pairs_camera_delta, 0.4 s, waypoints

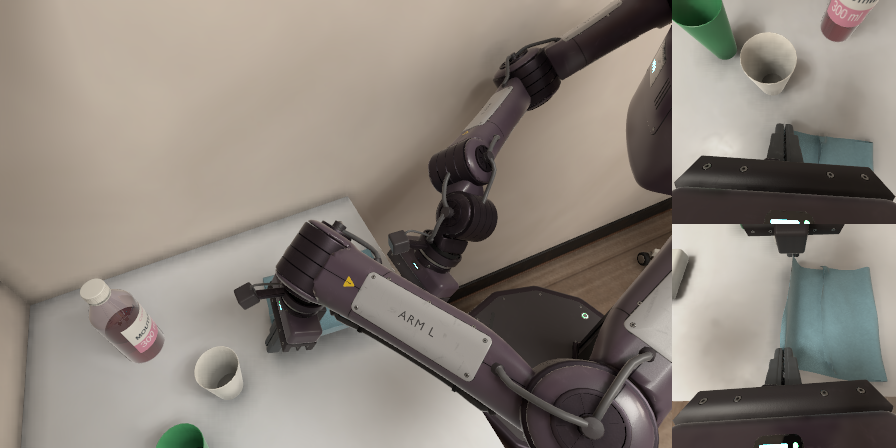R 90 143 707, -47 74 49, -42 -67 61, 1. L -100 192 681, -39 69 61, -30 -72 62, 1. Camera 1445, -5 -64 -76

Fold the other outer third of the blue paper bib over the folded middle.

R: position x=-17 y=-59 z=+5 rotation rx=+3.0 ry=+9.6 rz=+2.7 grip=-1 | L: position x=-16 y=-59 z=+4 rotation rx=-0.2 ry=+0.0 rz=-0.1 grip=-1
